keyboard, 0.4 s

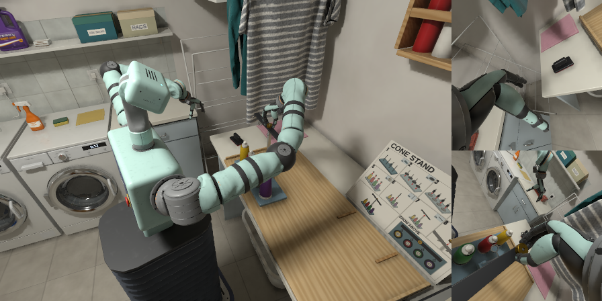R 155 544 891, 0 100 0, -66 0 75, 19, tips 12 22 105, 20 53 106, 5 54 105. L -194 634 1181, 0 100 0, -63 -1 -77, 81, tips 13 10 103, 18 -89 104, 3 -90 105. Base. Camera 861, -3 60 80, 100 6 0

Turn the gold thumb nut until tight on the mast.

R> d3 r1 w1 e23 x17 thumb 2 11 -6 index -1 -8 -3 middle -1 -8 -3
